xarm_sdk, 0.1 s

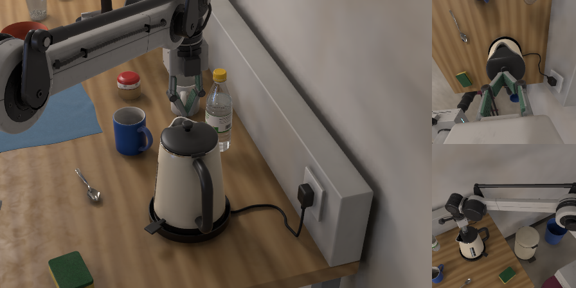R 558 594 276, 0 0 -100, 100 4 0, 0. Camera 264 -556 1095, 24 76 -61, 96 -28 2
arm.set_servo_cartesian([558.3, 594.4, 276.0, 180.0, 0.2, 92.3])
arm.set_gripper_position(0)

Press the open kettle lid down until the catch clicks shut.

arm.set_servo_cartesian([558.6, 592.9, 284.0, 180.0, 0.1, 92.2])
arm.set_gripper_position(6)
